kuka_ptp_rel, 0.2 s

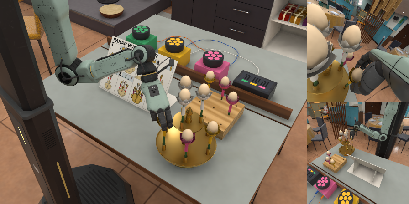R joints 58 -4 123 -30 -93 59, 231 -413 251, 13 -9 -99, -54 -84 1, 51, tips 19 20 148, 30 90 150, 8 89 149, -13 52 67. Torso joints 837. Base. Camera -371 -978 1060, 52 54 -66, 72 -69 0

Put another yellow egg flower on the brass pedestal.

PTP_REL {A1 -0.13, A2 -0.46, A3 -0.57, A4 -0.04, A5 0.84, A6 0.61}
GRIP(36.0)
